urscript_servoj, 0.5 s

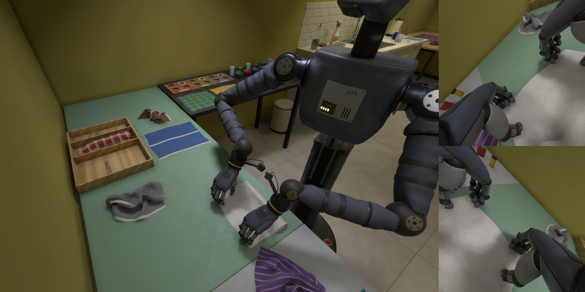R joints 24 52 -61 119 11 -66 68, 442 -207 21, 0 0 -100, 100 0 0, 45, tips 15 17 125, 21 77 125, 4 77 125, -13 78 122, -28 79 109. L joints 37 16 -68 95 16 -67 43, 491 -40 22, 0 0 -100, -89 45 0, 44, tips 15 -17 124, 21 -77 125, 4 -76 125, -13 -77 122, -28 -79 109. Torso joints 759. Base. Camera 890 148 732, -59 -53 -61, -68 74 2
servoj([0.4245, 0.9149, -1.0709, 2.0709, 0.1997, -1.1599, 1.1885]) # right
rq_move(135) # right
set_thumb([0.015, 0.017, 0.125]) # right
set_index([0.021, 0.077, 0.125]) # right
set_middle([0.004, 0.077, 0.125]) # right
set_ring([-0.013, 0.078, 0.122]) # right
set_little([-0.028, 0.079, 0.109]) # right
servoj([0.6412, 0.2838, -1.1870, 1.6610, 0.2708, -1.1623, 0.7561]) # left
rq_move(137) # left
set_thumb([0.015, -0.017, 0.124]) # left
set_index([0.021, -0.077, 0.125]) # left
set_middle([0.004, -0.076, 0.125]) # left
set_ring([-0.013, -0.077, 0.122]) # left
set_little([-0.028, -0.079, 0.109]) # left
set_torso([0.759])
set_base([0.000, 0.000, 0.0000])

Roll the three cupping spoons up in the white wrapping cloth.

servoj([0.4182, 0.9097, -1.0735, 2.0595, 0.1907, -1.1504, 1.1906]) # right
servoj([0.6351, 0.2812, -1.1887, 1.6473, 0.2646, -1.1477, 0.7557]) # left
rq_move(136) # left
set_ring([-0.013, -0.077, 0.121]) # left
set_little([-0.027, -0.080, 0.109]) # left
set_base([0.000, 0.000, -0.0005])
